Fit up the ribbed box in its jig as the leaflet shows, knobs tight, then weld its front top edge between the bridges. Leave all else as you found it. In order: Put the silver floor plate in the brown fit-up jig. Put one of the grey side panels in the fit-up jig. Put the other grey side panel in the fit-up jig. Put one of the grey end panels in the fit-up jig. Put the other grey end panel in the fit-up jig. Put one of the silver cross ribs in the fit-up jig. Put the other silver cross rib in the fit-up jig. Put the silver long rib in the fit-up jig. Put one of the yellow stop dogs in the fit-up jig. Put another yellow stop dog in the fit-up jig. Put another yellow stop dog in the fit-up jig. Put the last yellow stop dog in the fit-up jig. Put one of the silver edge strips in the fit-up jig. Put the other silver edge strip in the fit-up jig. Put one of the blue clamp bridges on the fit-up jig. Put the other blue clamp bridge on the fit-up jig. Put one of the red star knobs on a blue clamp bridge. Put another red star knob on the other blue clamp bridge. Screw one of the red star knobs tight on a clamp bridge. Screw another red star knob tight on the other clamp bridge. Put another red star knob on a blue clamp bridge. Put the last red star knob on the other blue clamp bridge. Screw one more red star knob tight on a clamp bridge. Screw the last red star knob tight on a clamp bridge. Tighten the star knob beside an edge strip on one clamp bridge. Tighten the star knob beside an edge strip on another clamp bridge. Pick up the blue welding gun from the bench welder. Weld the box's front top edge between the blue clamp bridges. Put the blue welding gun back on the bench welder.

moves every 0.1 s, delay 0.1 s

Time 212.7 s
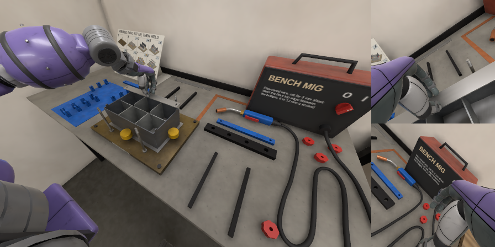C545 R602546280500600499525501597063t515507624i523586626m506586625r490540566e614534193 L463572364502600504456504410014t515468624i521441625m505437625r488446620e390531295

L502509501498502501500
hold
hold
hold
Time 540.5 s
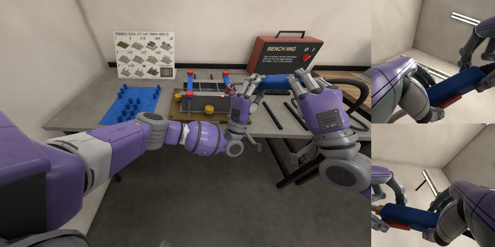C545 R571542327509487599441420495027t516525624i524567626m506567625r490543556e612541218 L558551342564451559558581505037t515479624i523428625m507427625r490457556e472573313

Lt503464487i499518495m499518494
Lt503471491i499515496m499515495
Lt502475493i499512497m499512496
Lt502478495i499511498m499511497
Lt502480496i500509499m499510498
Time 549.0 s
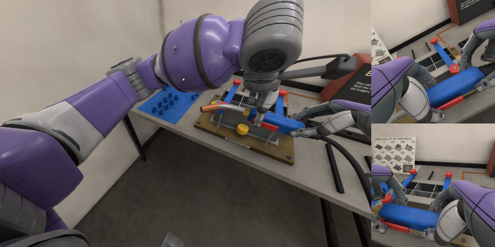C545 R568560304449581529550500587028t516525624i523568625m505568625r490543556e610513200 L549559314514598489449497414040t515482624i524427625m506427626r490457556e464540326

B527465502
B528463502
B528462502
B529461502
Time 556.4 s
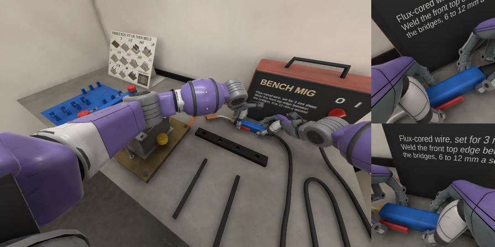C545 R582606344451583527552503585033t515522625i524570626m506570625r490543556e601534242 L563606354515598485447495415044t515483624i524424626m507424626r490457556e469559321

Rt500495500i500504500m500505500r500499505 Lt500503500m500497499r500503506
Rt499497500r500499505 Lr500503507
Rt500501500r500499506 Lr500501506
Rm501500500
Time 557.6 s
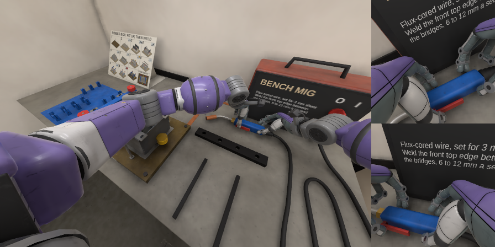C545 R582603344451583527552503585042t515518624i524575626m507576625r490540566e602532241 L562602354515598485447495415051t515486624i524420626m507420625r490460566e469558321

R492463477e512473477 L483463483
R489460467 L475460476
R487459462 L471459472e472484507
R487461460 L471461471e473483506
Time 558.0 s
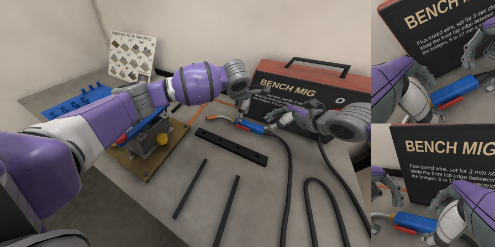C545 R579588336451582529552501585042t515518624i524575626m507576625r490540566e607523232 L556587348515598486447496415051t515486624i524420626m507420625r490460566e462553324

R487459460 L470459470
R488463463 L472463473
R490470470 L477470478
R493480480 L485480485
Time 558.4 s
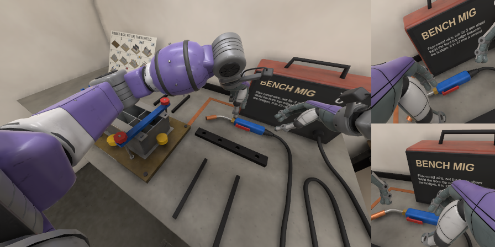C545 R574571320451582529553501585042t515518624i524575626m507576625r490540566e611516216 L544571336515598486448496415051t515486624i524420626m507420625r490460566e452546326

R496491490 L493490493
hold
hold
hold
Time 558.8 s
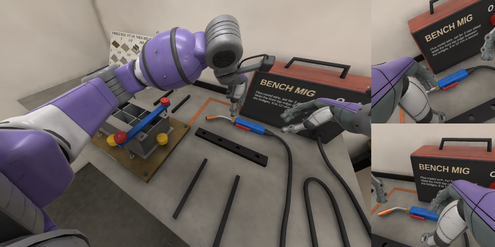C545 R572566314451582528552502585042t515518624i524575626m507576625r490540566e612514211 L540566332515598486447496415051t515486624i524420626m507420625r490460566e449544326

hold
hold
hold
hold
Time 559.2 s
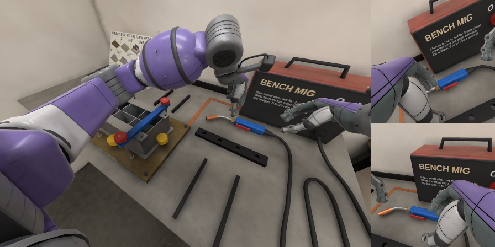C545 R572566314451582528552502585042t515518624i524575626m507576625r490540566e612514211 L540566332515598485447495415051t515486624i524420626m507420625r490460566e449544326

hold
hold
hold
hold
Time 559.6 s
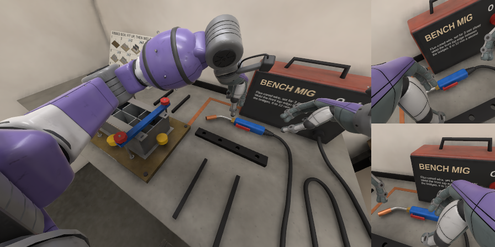C545 R572566314451582528552502585042t515518624i524575626m507576625r490540566e612514211 L540566332515598485447495415051t515486624i524420626m507420625r490460566e449544326

done
